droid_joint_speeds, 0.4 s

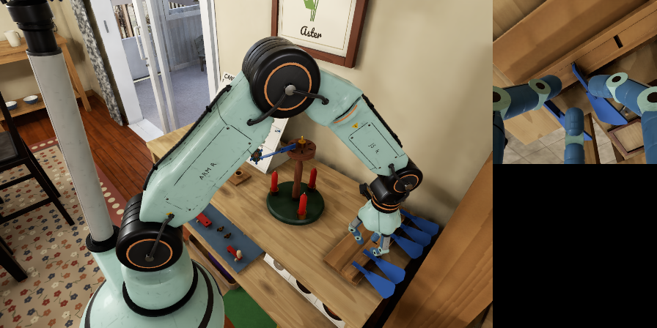R joints 32 30 101 7 42 27, 431 -266 90, 4 0 -100, 45 -89 1, 27, tips 0 -22 147, 19 11 146, -19 10 146. Torso joints 298. Base. Camera -120 -402 735, 52 59 -62, 74 -68 -2

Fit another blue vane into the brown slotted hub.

[0.05, 0.09, -0.07, 0.03, -0.02, -0.25, 0.80, 0.000, 0.000, 0.000, 0.000, 0.000, 0.000, 0.000, 0.000, 0.000, 0.000, 0.000, 0.000, 0.000]
